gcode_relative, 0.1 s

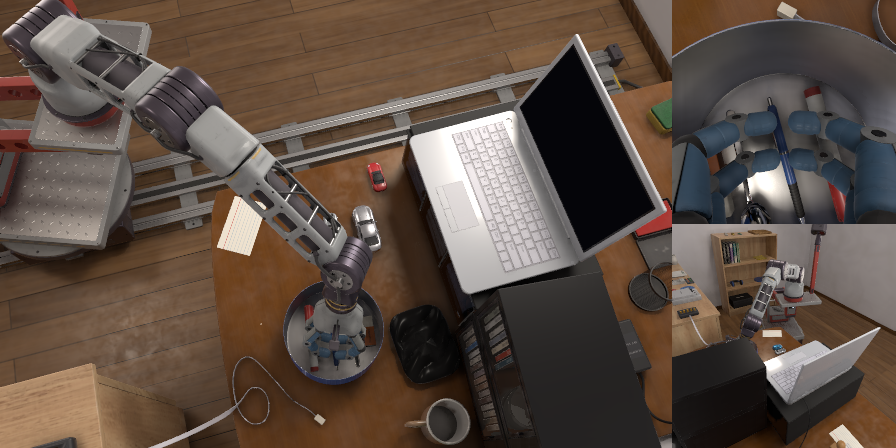R 917 -521 27, -6 -44 -90, -100 5 5, 10, tips 18 -13 131, 18 13 130, -18 13 130, -18 -13 130. Base. Camera 934 -716 1254, -2 35 -93, 100 8 0

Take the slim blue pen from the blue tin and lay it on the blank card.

G91 G1 X0.0 Y0.0 Z-2.1 A0.0 B0.0 C0.0 S9.8
